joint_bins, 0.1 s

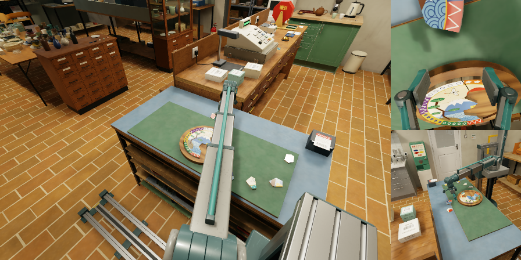R joints 66 90 177 177 4 -103 36, 374 -692 875, -2 23 -97, -98 19 7, 73. Torso joints 605. Base. Camera 4 103 1601, 43 -60 -68, -81 -59 0

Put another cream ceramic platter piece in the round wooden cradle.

130 127 136 136 129 126 130 195 128 128 128 128
